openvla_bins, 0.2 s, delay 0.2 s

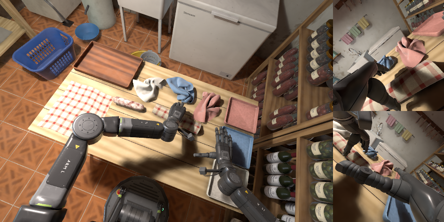R 240 187 809, -3 9 100, 21 -97 10, 96, tips 123 5 32, 27 143 97, 4 153 102, -18 145 97, -40 122 86. L 70 28 878, 2 16 99, -43 89 -13, 95, tips 15 8 124, 21 -101 126, 4 -102 125, -13 -102 122, -28 -101 104. Base. Camera 858, 9 -38 -92

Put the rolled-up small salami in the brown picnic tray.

128 129 127 126 128 127 254 128 128 128 128 128 128 128 128 128 128 128 128 128 128 128 128 129 129 128 128 128 251 128 128 128 128 128 128 128 128 128 128 128 128 128 128 128 128 128 128
